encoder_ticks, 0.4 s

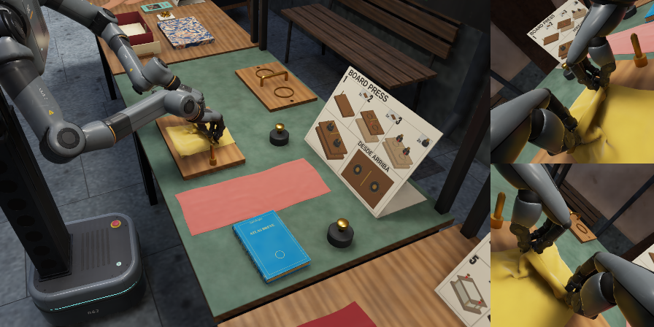R joints 15 39 -36 99 34 -46 10, 579 -169 66, 7 4 -100, 86 51 8, 0, tips 16 47 120, 24 58 124, 6 58 123, -13 54 121. L joints 44 26 -79 90 7 -59 77, 551 -60 68, 7 -2 -100, -96 27 -8, 0, tips 16 -38 124, 24 -51 125, 6 -51 125, -13 -48 121. Torso joints 782. Base. Camera 377 -1291 899, 21 73 -65, 96 -29 -1
2214,2495,1637,3177,2429,1524,2163,0,16,47,120,24,58,124,6,58,123,-13,54,121,2550,2343,1154,3073,2132,1378,2922,0,16,-38,124,24,-51,125,6,-51,125,-13,-48,121,782,0,0,2048

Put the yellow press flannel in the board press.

2192,2499,1635,3189,2416,1528,2167,0,21,71,107,23,39,116,6,49,119,-13,54,121,2534,2338,1146,3076,2113,1374,2932,0,23,-76,104,22,-27,113,6,-39,118,-12,-48,120,782,0,0,2048
